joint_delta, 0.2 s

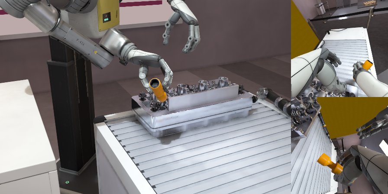R joints 46 98 -92 137 -21 -65 78, 518 -453 231, 43 -56 -71, 90 35 27, 29, tips 15 27 134, 25 72 135, 6 72 135, -11 72 131. L joints 102 1 -67 58 -104 71 -105, 543 -347 351, -26 -26 -93, -96 20 21, 62, tips 12 -12 134, 25 -90 135, 6 -90 135, -11 -91 131. Torso joints 742. Camera 820 -1368 612, -33 86 -39, 94 35 -1

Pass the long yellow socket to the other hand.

R495509474511405486471486t502536486i498480493m500489496r500495499 L524482492503490504498499t500500500i500500500m500500500 T499
